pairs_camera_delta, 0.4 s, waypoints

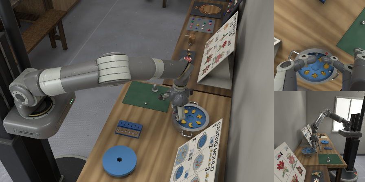R 194 111 1421, 1 72 69, -20 -68 71, 13, tips 0 -20 159, 30 112 167, 0 16 161, -30 112 167. Camera 1122, -1 -72 -69

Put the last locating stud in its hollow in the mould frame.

position x=-75 y=-58 z=+35 rotation rx=-0.2 ry=-13.1 rz=-12.9 grip=-1 thumb thumb_x=+0 thumb_y=+1 thumb_z=+0 index index_x=+0 index_y=+12 index_z=-9 middle middle_x=+0 middle_y=-1 middle_z=+0 ring ring_x=+0 ring_y=+12 ring_z=-9
